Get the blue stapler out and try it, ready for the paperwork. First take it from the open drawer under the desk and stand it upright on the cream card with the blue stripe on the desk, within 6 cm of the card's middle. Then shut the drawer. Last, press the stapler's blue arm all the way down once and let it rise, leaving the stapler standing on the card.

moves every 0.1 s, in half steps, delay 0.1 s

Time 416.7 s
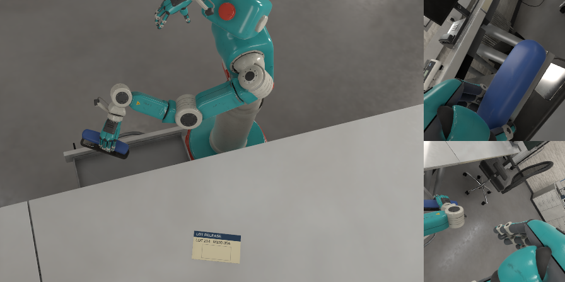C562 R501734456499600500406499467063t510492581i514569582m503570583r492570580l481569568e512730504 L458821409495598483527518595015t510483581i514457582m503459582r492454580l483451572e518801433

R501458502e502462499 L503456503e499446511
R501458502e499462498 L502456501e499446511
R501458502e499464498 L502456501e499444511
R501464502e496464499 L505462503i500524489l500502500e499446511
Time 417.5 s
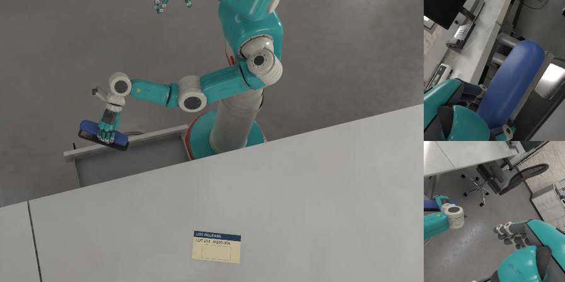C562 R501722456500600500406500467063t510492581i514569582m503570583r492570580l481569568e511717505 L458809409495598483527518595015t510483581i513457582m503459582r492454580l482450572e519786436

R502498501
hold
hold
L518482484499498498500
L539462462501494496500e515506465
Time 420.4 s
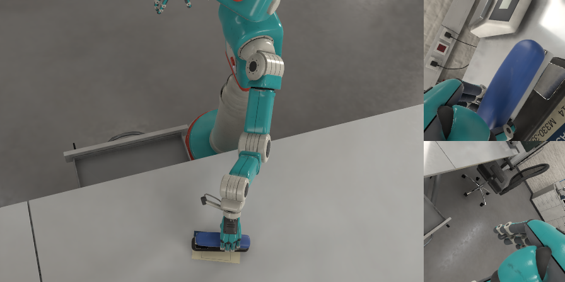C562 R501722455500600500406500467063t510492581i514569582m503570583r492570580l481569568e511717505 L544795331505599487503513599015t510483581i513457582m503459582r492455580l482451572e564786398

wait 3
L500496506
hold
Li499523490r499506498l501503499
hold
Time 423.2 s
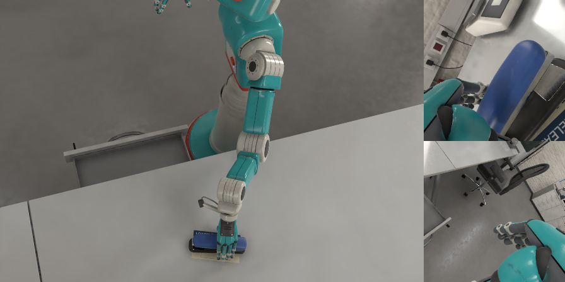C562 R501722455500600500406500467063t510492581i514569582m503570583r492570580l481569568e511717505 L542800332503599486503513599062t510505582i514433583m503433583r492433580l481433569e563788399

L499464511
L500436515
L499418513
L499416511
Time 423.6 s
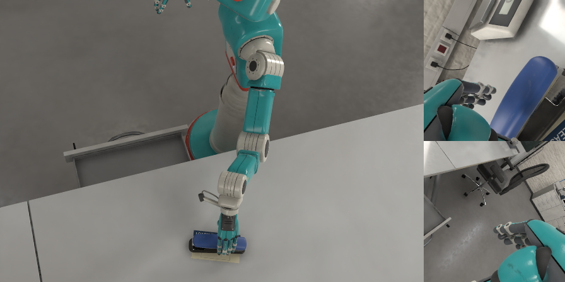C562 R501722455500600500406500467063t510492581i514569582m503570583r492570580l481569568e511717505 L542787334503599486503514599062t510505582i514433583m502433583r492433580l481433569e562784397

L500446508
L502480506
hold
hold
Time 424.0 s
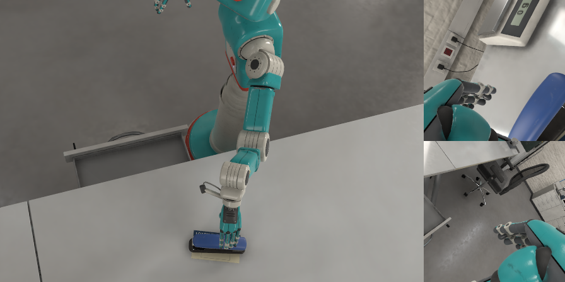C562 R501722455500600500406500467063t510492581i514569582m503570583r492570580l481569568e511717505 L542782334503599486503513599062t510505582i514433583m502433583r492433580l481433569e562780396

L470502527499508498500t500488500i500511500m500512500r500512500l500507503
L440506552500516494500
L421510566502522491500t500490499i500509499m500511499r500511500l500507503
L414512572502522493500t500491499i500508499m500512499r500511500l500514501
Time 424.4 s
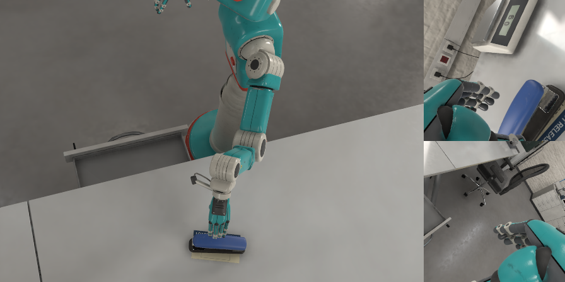C562 R501722455500600500406500467063t510492581i514569582m503570583r492570580l481569568e511717505 L531784343506599486513513598040t510494582i514444583m502445583r492445580l481440572e558784398

L416514578502522493500t499487500i500511500m500512500r500512500l500514501
L419516581502524493500t500488500i500512500m500511500r500513500
L423518582502524493500t500489500i500512500m500510500r500506500l500510499
L425520579500524494500t500496500i500506500m500505500r500506500l500506500
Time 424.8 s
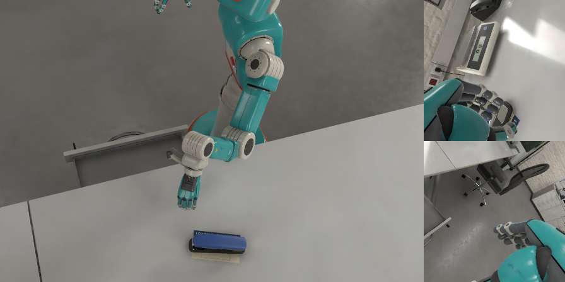C562 R501722455500600500406500467063t510492581i514569582m503570583r492570580l481569568e512717505 L513787359509599486530510595013t510481582i514457583m502458583r492458581l481455572e550789402

L426522577500522494500t500497500i500505500m500504500l501505500
L429526578500522494500t500497499i500503499m500501500
L432530584502524493500t502483493i500510496m501505498
L440534590500524494500t500494498i500504499m500502499
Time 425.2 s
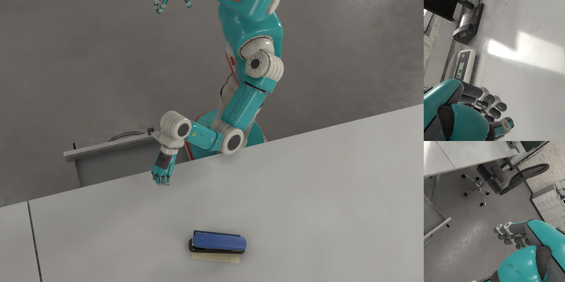C562 R501722455500600500406500467063t510492581i514569582m503570583r492570580l481569568e512717504 L497793376512598485546508588001t510474581i514464582m503462582r492462581l482460572e542792409

L449540593500524494500t502485493i500508497m500504498
L460544594500524494500t504479487i499514493m500506497
L475552596501522496500t500501501i500501500m500499501
L488558597501522498500t500509504i500497501m500496502
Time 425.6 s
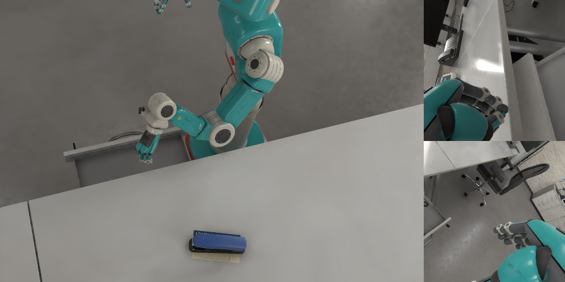C562 R501722456500600500406500467063t510492581i514569582m503570583r492570580l481569568e512717504 L488803395513598483561506579000t510467578i514465582m502466581r492462581l482460572e539799418

L496562595501520498500i500497501e517534539
L497564594499520496500m500498501
L498568590499520496500
L501574585501520498500
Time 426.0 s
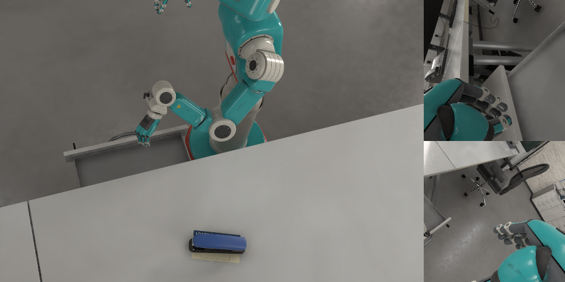C562 R501722456500600500406500467063t510492581i514569582m503570583r492570580l481569568e512717504 L487817415513597480572504569003t510476582i514462583m502462583r492462581l482460572e544806426

L504574582501520498500
L508572581501520498500
L511572582502520499500
L515572581502520499500
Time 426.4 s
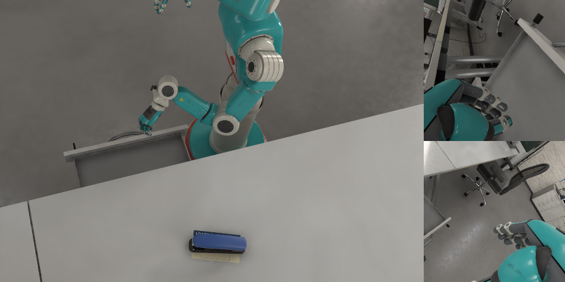C562 R501722456500600500406500467063t510492581i514569582m503570583r492570580l481569568e511717504 L488833432511597479582502557004t510476582i514462583m502462583r492462581l482460572e549811435

L520572579502520499500
L524574578504520499500
L524574578504520499500
L522574577502520499500
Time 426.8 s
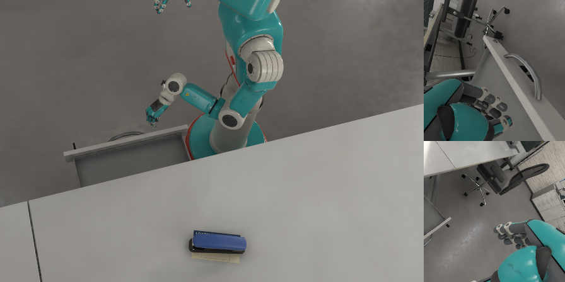C562 R501722456500600500406500467063t510492581i514569582m503570583r492570580l481569568e511717504 L493849449509597479590501545004t510476582i514462583m502462583r492462581l482460572e555814442

L519572574502518499500e500502529
L518572564504516499500
L516568529502510499500
L517560493
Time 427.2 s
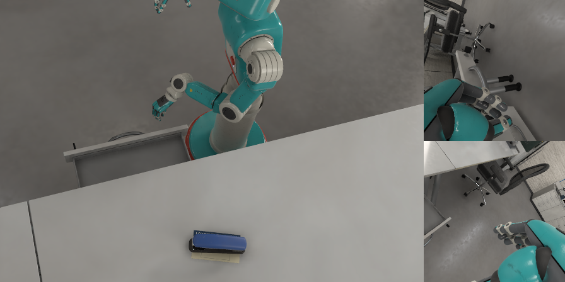C562 R501722456500600500406500467063t510492581i514569582m503570583r492570580l481569568e511717504 L496865461507598480594500534004t510476582i514462583m502462583r492462581l482460572e555815448

L518538468
L520516455495498497500
L522502444488496495500
L522500438485492492500
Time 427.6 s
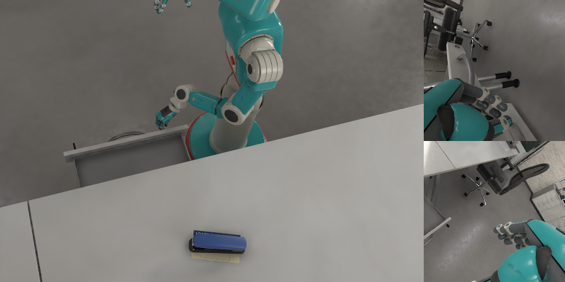C562 R501722456500600500406500467063t510492581i514569582m503570583r492570580l481569568e511717504 L500870453509597476594499535004t510476582i514462583m502462583r492462581l485460572e558815444

L528500423480490489500l497500500
L532500414478488488500l496500500
L533500412475488486500
L535498411475488486500l495500500e504492463
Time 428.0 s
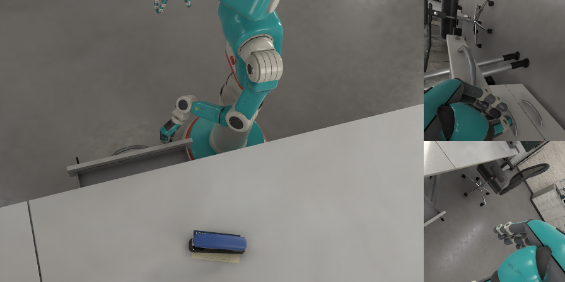C562 R501722456500600500406500467063t510492581i514569582m503570583r492570580l481569568e512717504 L506871436520591463591497542004t510476582i514462583m502462583r492462581l486461572e561815437

L533498410475488486500l494499500
L530500408475488486500l493499501
L533500410475488486500l492498501
L533500410475488486500l492498501
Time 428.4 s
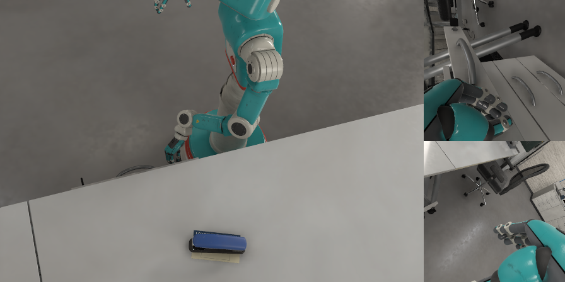C562 R501722456500600500406500467063t510492581i514569582m503570583r492570580l481569568e511717504 L513871417533580450586496550004t510476582i514462583m502462583r492462581l485461571e562813431

L533498410475488486500l491498501
L533496410476488488500
L531498412478488488500
L529500417480490487500l493497501
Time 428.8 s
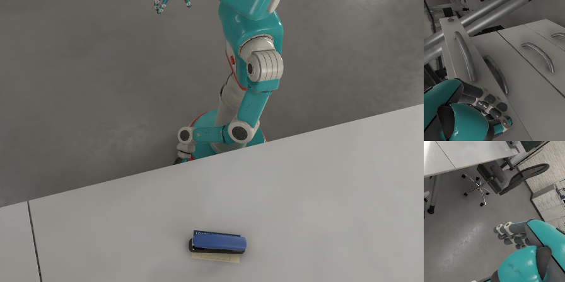C562 R501722456500600500406500467063t510492581i514569582m503570583r492570580l481569568e511717504 L520870397545567440581497558004t510476582i514462583m502462583r492463580l482462572e560811427

L526500428480492489500r499499500
L521500440483492492500
L517504450486492494500r499498500
L515504458488494493500
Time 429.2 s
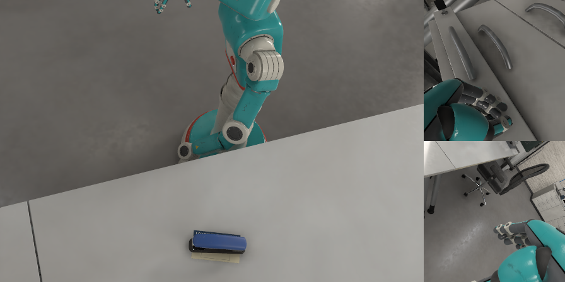C562 R501722456500600500406500467063t510492581i514569582m503570583r492570580l481569568e511717504 L524871384553555436578500563004t510476582i514462583m502462583r491463580l480461572e554810426

L510500476l496498500
L505498495l499500500
Lr500499501l499499500
hold
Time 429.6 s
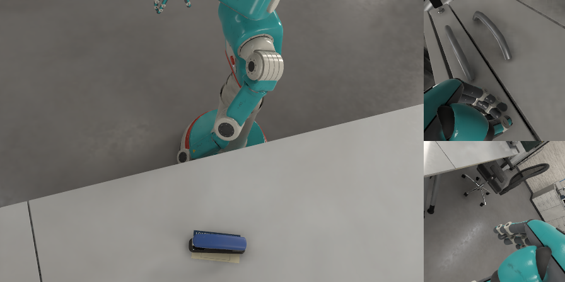C562 R501722456500600500406500467063t510492581i514569582m503570583r492570580l481569568e511717505 L525871381554552434577500564004t510476582i514462583m502462583r492463580l479461572e550809427

L501494504l500499500
L482470518499498504500r500498501
L459444532496494507500l501500500
L449424539494492510500l502500500
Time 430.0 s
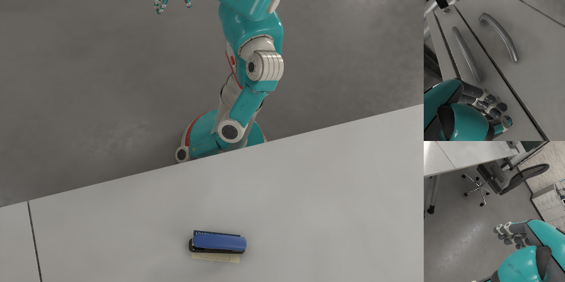C562 R501722455500600500406500467063t510492581i514569582m503570583r492570580l481569568e511717504 L521866384554553435576503565004t510476582i514462583m502462583r492461581l479460572e554809425

L443414541495492512500r500501500
L440412538497494511500l502500500e483492490
L438410532497494511500
L442410529497494513500
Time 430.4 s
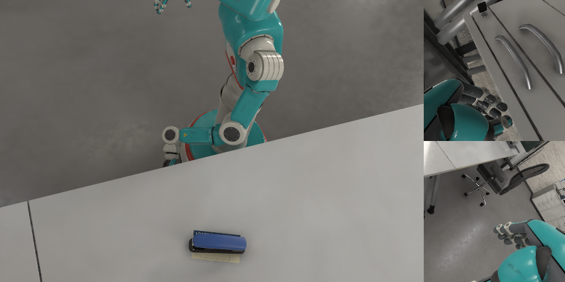C562 R501722455500600500406500467063t510492581i514569582m503570583r492570580l481569568e511717504 L506845392553557436571512569004t510476582i514462583m502462583r492462581l482460572e552808423

L446408528499494513500
L448404523501496512500
L450398516502496514500
L453396509502494516500
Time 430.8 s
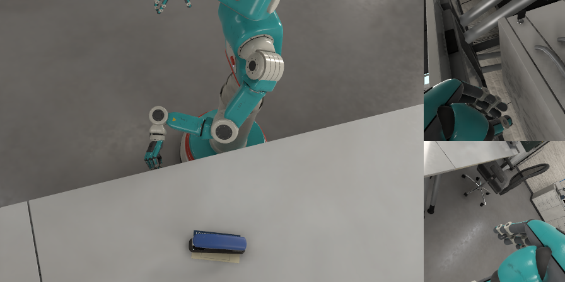C562 R501722456500600500406500467063t510492581i514569582m503570583r492570580l481569568e511717504 L496828396549562439568517572004t510476582i514462583m502462583r492462581l482461572e544805423

L457396502504494515500
L469396486506492515500
L483398469507490517500
L506410448509490516500e485458463
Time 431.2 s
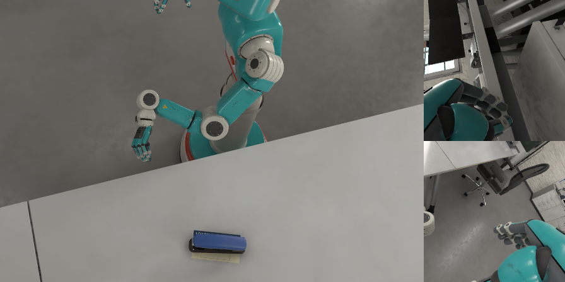C562 R501722456500600500406500467063t510492581i514569582m503570583r492570580l481569568e511717504 L489806393545570445561521577004t510476582i514462583m502462583r492462581l482461572e536798421

L526424430508488514500
L541438418510486512500
L550450413511484509500
L558460411511484509500
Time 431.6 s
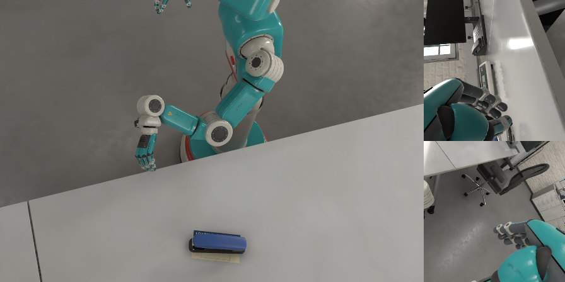C562 R501722455500600500406500467063t510492581i514569582m503570583r492570580l481569568e511717505 L496793376544578455551520584004t510476582i514462583m502462583r492462581l482461572e538791411

L560470410511484509500
L565476413510484507500
L568478416510484507500
L568480416508484508500
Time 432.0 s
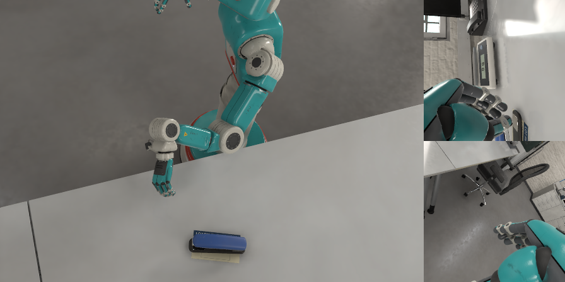C562 R501722455500600500406500467063t510492581i514569582m503570583r492570580l481569568e511717505 L509788357543584467539515591004t510476582i514462583m502462583r492462581l482461572e545785403

L568482416508486508500
L569486420510486507500
L568492425508486508500
L560498439506488507500
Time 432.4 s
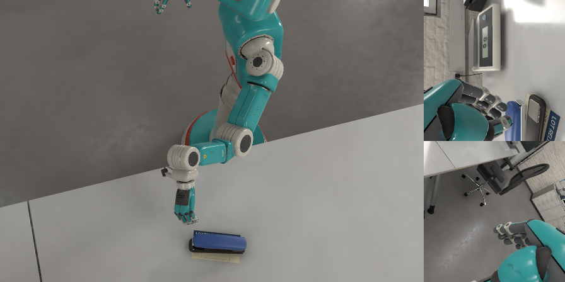C562 R501722455500600500406500467063t510492581i514569582m503570583r492570580l481569568e511717505 L524785339541589478528510595004t510476582i514462583m502462583r492462581l482461572e550778398

L548500455505492505500
L527500478503496503500
hold
hold
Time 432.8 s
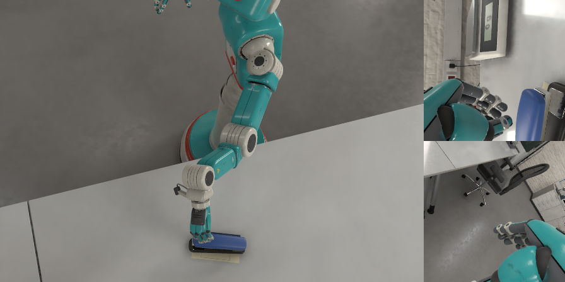C562 R501722455500600500406500467063t510492581i514569582m503570583r492570580l481569568e511717505 L530786333539590482524508597004t510476582i514462583m502462583r492462581l482461572e551775396

hold
L504520501
L506540498500498500500
L504542499
L502534501
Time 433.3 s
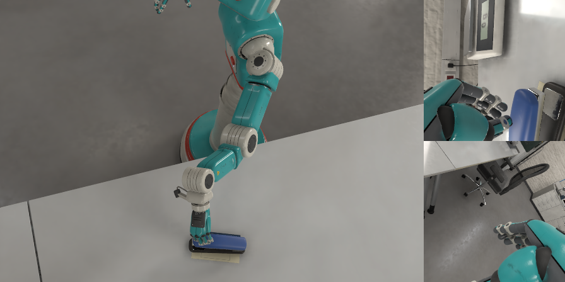C562 R501722455500600500406500467063t510492581i514569582m503570583r492570580l481569568e511717505 L530791332540590483524508597004t510476582i514462583m502462583r492462581l482461572e552777397

L503528503
L504526505
L505518505
hold
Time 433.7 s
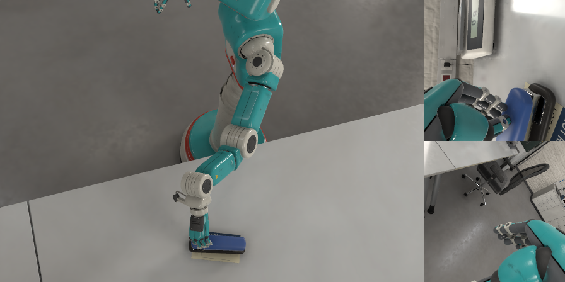C562 R501721456500600500406500467063t510492581i514569582m503570583r492570580l481569568e511717505 L530796333539590482524509597002t509474581i514461583m502462583r492462581l482461572e552779397

Lt501504502
hold
L504508501t501512502i500495500m500494500r500493500l500494500
L503484503t502527500i500481499m500484500r500481500l500485501
L504452507t503544496i500466497m500473500r500473500l500475497
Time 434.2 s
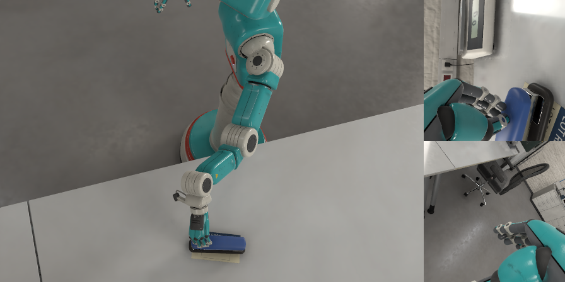C562 R501722456500600500406500467063t510492581i514569582m503570583r492570580l481569568e511717504 L530796333539590482523509597006t509475582i514459583m502459583r492458581l482457572e552778397

L513426525t503544491i500473498m500477500r500476500l499481497
L521418546t501522494m500483499r500485499l500488496
L524432564t499499500i500498500l500494497
L524454570t498491504i500502501
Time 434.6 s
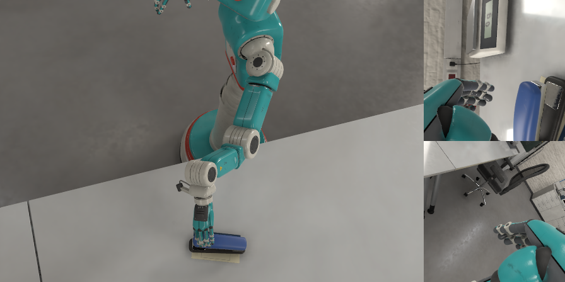C562 R501722455500600500406500467063t510492581i514569582m503570583r492570580l481569568e511717505 L532781338539590482524509597063t512518577i514428581m502432583r491431581l481434569e555778396

L516478550e520510498
L508492521t499495502
hold
hold
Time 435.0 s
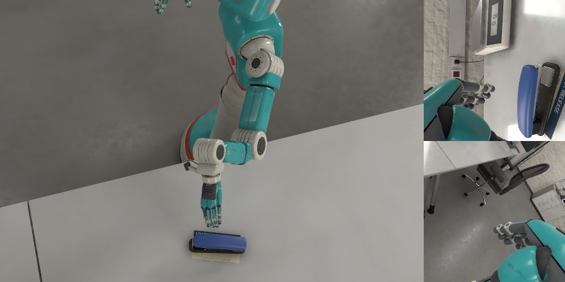C562 R501722455500600500406500467063t510492581i514569582m503570583r492570580l481569568e511717505 L535777346540590482524509597063t510509581i514430582m502430582r491430580l482433569e558779396

hold
hold
hold
hold
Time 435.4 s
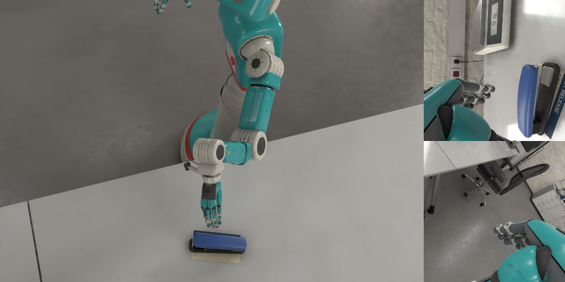C562 R501722455500600500406500467063t510492581i514569582m503570583r492570580l481569568e511717505 L535777346540590483524508597063t510508581i514430582m502430582r491430580l482433568e558779396

hold
hold
hold
hold
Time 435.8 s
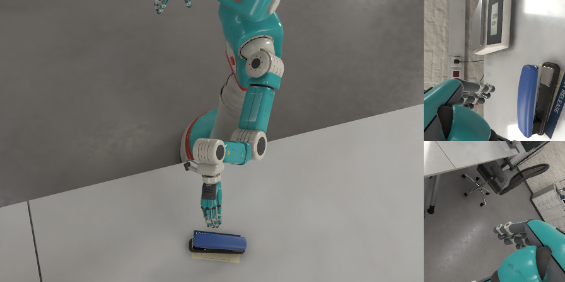C562 R501722455500600500406500467063t510492581i514569582m503570583r492570580l481569568e511717505 L535777346540590483524508597063t510508581i514430582m502430582r491430580l482433568e558779396

done
